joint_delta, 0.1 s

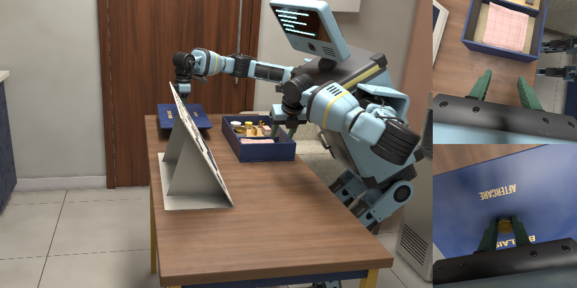R joints 129 27 -86 61 -88 99 -146, 652 -234 78, 0 0 -100, 0 100 0, 27. L joints 130 75 -76 129 -59 80 -32, 376 231 129, 0 -50 -87, -100 0 0, 50. Torso joints 328. Base. Camera 843 1507 589, -18 -92 -35, -98 18 4

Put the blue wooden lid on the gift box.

R520504508512510523510473 L500501500501500500500500
